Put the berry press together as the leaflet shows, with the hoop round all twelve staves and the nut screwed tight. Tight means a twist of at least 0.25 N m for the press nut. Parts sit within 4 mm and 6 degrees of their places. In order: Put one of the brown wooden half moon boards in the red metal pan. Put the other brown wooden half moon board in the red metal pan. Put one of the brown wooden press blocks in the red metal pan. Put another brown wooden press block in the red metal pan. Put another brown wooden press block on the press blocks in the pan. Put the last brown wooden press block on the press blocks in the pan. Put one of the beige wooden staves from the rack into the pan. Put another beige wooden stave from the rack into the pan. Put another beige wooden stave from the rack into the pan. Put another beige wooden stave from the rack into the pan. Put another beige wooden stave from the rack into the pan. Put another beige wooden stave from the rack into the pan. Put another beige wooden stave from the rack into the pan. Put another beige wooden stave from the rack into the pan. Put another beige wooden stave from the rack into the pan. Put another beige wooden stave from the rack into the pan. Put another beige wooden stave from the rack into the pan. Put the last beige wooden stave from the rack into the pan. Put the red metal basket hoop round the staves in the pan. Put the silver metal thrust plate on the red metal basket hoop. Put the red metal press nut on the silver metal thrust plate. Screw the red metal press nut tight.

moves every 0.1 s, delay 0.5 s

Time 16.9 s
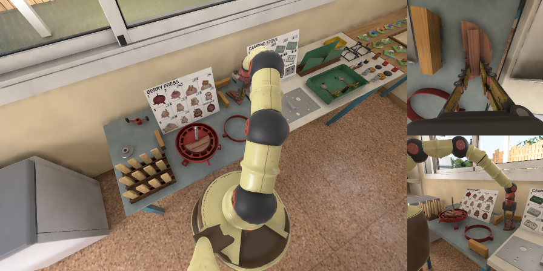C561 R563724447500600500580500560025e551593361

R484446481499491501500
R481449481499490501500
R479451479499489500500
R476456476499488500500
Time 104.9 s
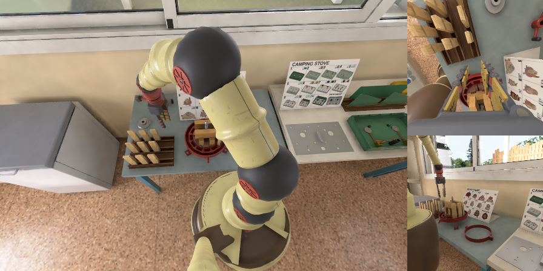C561 R443681368500600501513499599032e497547307

R498499499
hold
R501498500500500500500
hold
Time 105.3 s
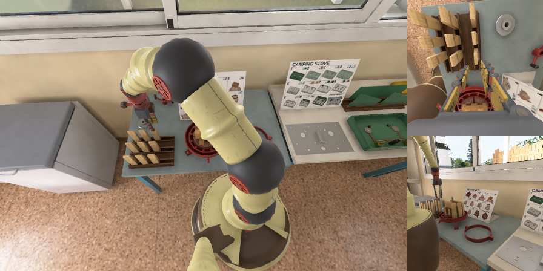C561 R429684367500600500498500600032e491551309

hold
R501508500
R501518501
R501523502
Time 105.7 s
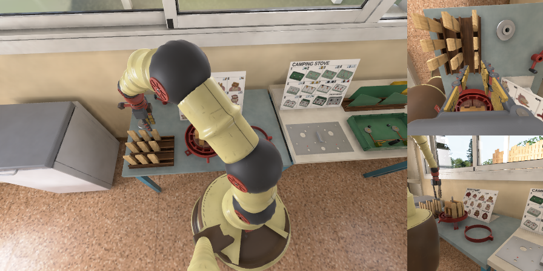C561 R427684367499600500497500600032e490551309

R501520502500500500468
R501515500
R502510498
R501504499
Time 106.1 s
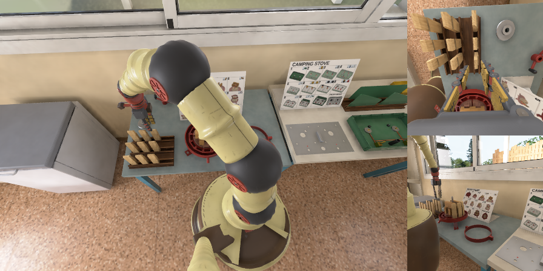C561 R427687367499600500497500600032e488553310

hold
hold
hold
hold
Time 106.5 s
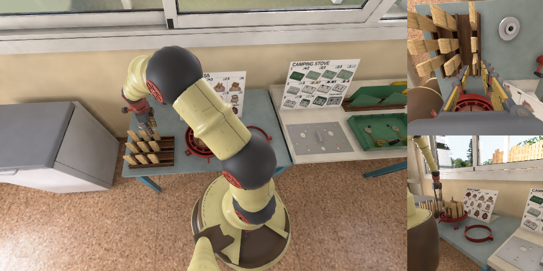C561 R427695367500600500497500600032e486557312

hold
hold
hold
R502485500
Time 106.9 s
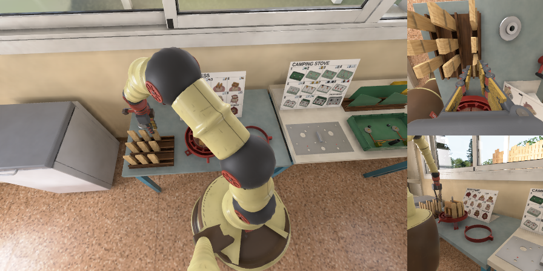C561 R427696367500600500497500600012e486557313

R503471501
R507456502500501501500
R515451503500502500500
R527452506500505500500
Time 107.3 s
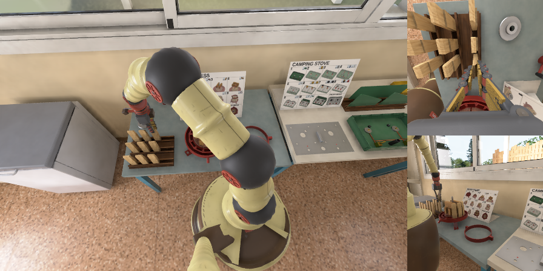C561 R427696367500600500497500600010e486557313

R539459510500507499500
R548471511499508499500
R552478513499509499500
R555483513500509499500
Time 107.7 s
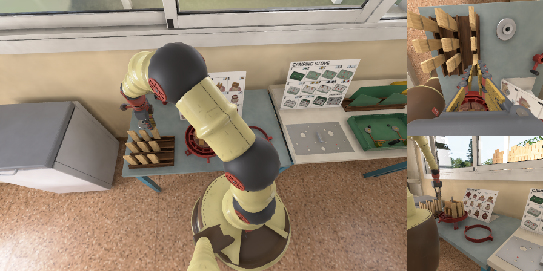C561 R429684368499600500498500600010e493550308

R556482514500509499500
R556483513500509499500
R555484514500509499500
R555485514500510499500
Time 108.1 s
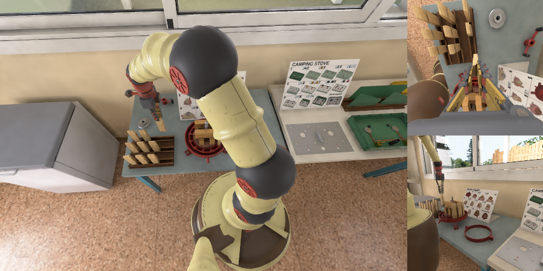C561 R445669372499600500507500600010e505542304

R555484514500510499500
R556484514500509499500
R557487514501509499500
R557496514501510499500
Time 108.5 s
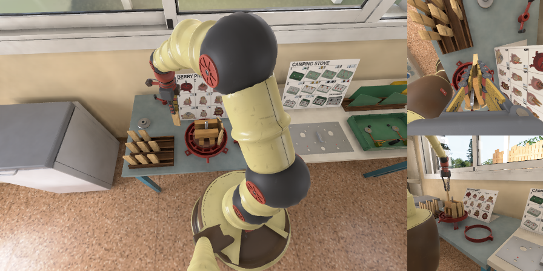C561 R467663378499600500520500598010e516537301

R556508513500509499500
R547524510500508499500
R536535506500506499500
R520538498500504498500
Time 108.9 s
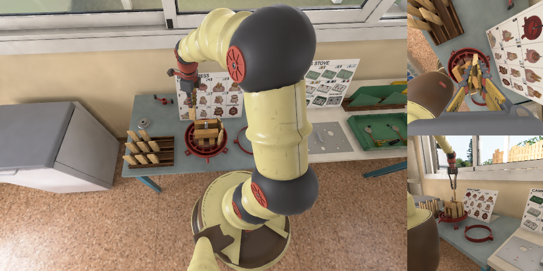C561 R489657384498600500533501594010e525534298

R507532492
R499524490
R497515491501500500500
R498506495
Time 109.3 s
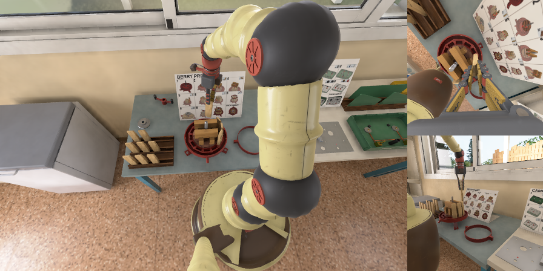C561 R509663389498600500545501589010e529536303

hold
hold
R501500499
R501501498
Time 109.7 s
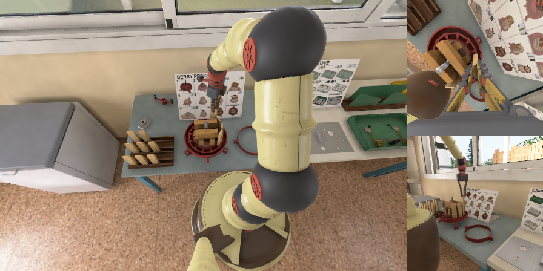C561 R512675386500600500547500588010e528539306

R500503497
R500503497
R500504497
R501504499
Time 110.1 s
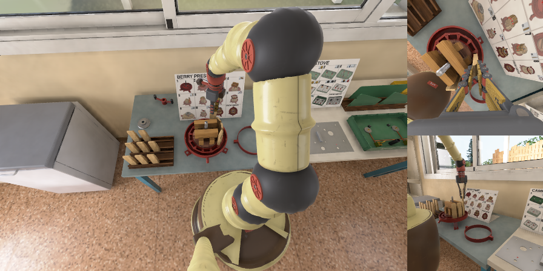C561 R512677386500600501547500588010e528539307

R501505499
R501504500
R501504499
R501504499
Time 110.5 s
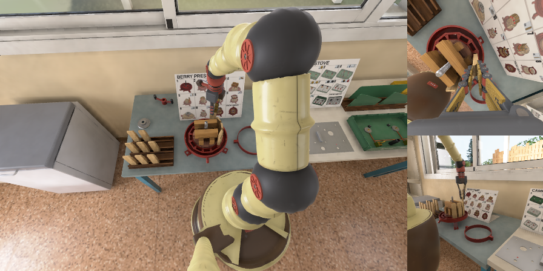C561 R512678385500600500547500588010e528540307

R501505499
R501505499
R501505499
R501504499
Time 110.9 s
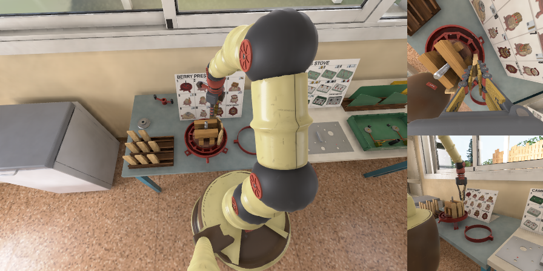C561 R512681385499600500547500588010e528541309

R501503499
R500502499
hold
R501502499
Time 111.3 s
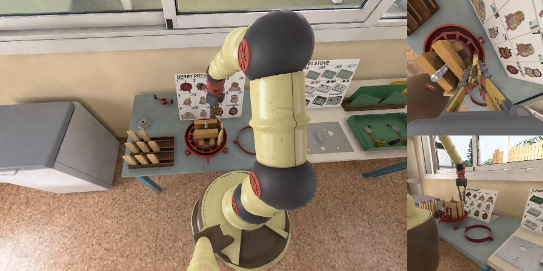C561 R512684385499600501547500588010e528542310

R501499499
hold
hold
hold
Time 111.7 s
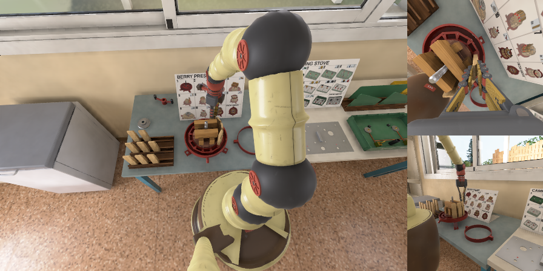C561 R512684385500600500547500588010e527542311

hold
hold
R501499499500500500515
R501499499500500500509
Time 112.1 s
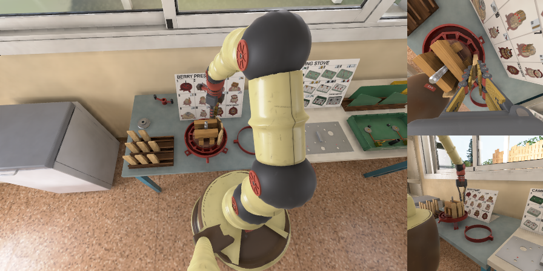C561 R512684385500600500547500588010e527542311

hold
hold
hold
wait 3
R500486499
